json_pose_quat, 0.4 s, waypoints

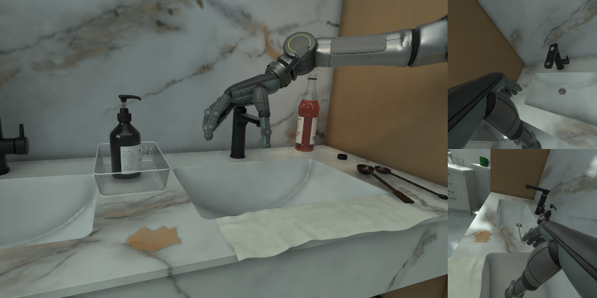R 484 -530 956, -3 36 -93, 94 34 10, 110, tips 18 -8 148, 25 120 149, 5 120 149, -15 120 145, -33 119 124. L 706 -61 1214, 0 0 -100, -100 0 0, 114, tips 18 13 147, 25 -124 148, 5 -124 149, -15 -125 145, -33 -123 122. Camera 259 51 1085, 39 -89 -25, -91 -41 4
{"right": {"position": [0.484, -0.530, 0.956], "rotation": [0.117, -0.558, -0.809, -0.142], "gripper": 0.110, "thumb": [0.018, -0.008, 0.148], "index": [0.025, 0.120, 0.149], "middle": [0.005, 0.120, 0.149], "ring": [-0.015, 0.120, 0.145], "little": [-0.033, 0.119, 0.124]}, "left": {"position": [0.706, -0.061, 1.214], "rotation": [0.001, 0.707, -0.707, -0.002], "gripper": 0.114, "thumb": [0.018, 0.013, 0.147], "index": [0.025, -0.124, 0.148], "middle": [0.005, -0.124, 0.149], "ring": [-0.015, -0.125, 0.145], "little": [-0.033, -0.123, 0.122]}}

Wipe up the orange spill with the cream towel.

{"right": {"position": [0.322, -0.494, 0.920], "rotation": [0.035, -0.350, -0.936, -0.031], "thumb": [0.018, -0.009, 0.148], "little": [-0.033, 0.119, 0.125]}, "left": {"rotation": [0.000, 0.707, -0.707, -0.001]}}
